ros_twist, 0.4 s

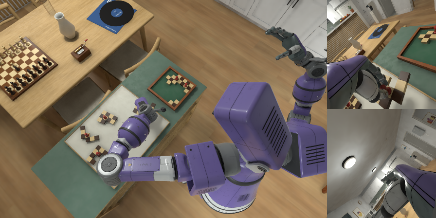R 414 -199 546, 0 99 16, 97 -4 24, 96, tips 15 -12 123, 21 106 124, 4 106 125, -13 107 122. L 388 359 128, -1 2 -100, -96 -27 0, 8, tips 15 -34 125, 25 -57 126, 6 -57 126, -10 -38 60. Base. Camera 5 338 1134, 34 -8 -94, -18 -98 2

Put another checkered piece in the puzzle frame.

right_twist: {linear: {x: 0.000, y: 0.000, z: 0.000}, angular: {x: 0.00, y: 0.00, z: 0.00}}
right_gripper: {position: 0.096}
right_thumb: {thumb_x: 0.000, thumb_y: 0.000, thumb_z: 0.000}
right_index: {index_x: 0.000, index_y: 0.000, index_z: 0.000}
right_middle: {middle_x: 0.000, middle_y: 0.000, middle_z: 0.000}
right_ring: {ring_x: 0.000, ring_y: 0.000, ring_z: 0.000}
left_twist: {linear: {x: 0.071, y: -0.109, z: -0.001}, angular: {x: 0.00, y: 0.01, z: 0.69}}
left_gripper: {position: 0.000}
left_thumb: {thumb_x: 0.000, thumb_y: 0.000, thumb_z: 0.000}
left_index: {index_x: 0.000, index_y: 0.000, index_z: 0.000}
left_middle: {middle_x: 0.000, middle_y: 0.000, middle_z: 0.000}
left_ring: {ring_x: 0.000, ring_y: 0.000, ring_z: 0.000}
cmd_vel: {linear: {x: 0.000, y: 0.000}, angular: {z: 0.000}}
